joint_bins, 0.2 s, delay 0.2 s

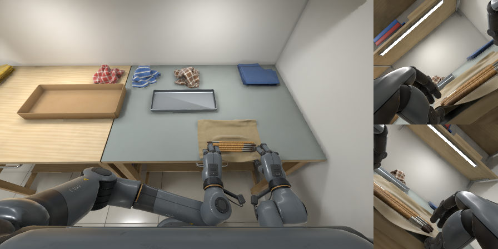R joints -47 8 -10 120 -12 5 16, 396 -287 27, 66 0 -75, 75 0 66, 28, tips 17 25 124, 26 69 125, 6 69 124, -13 40 67. L joints 33 13 -101 91 -45 -98 111, 398 -103 30, 66 0 -75, -75 0 -66, 19, tips 18 -33 122, 26 -69 125, 6 -69 125, -13 -41 67. Torso joints 664. Base. Head 0 54. Camera 122 0 629, 58 0 -81, 0 -100 0

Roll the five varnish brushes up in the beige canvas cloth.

132 128 129 126 128 126 128 43 128 128 128 128 128 128 128 128 128 128 128 128 129 128 129 127 129 130 128 73 128 129 128 128 128 128 128 128 128 128 128 128 128 128 128 128 128 128
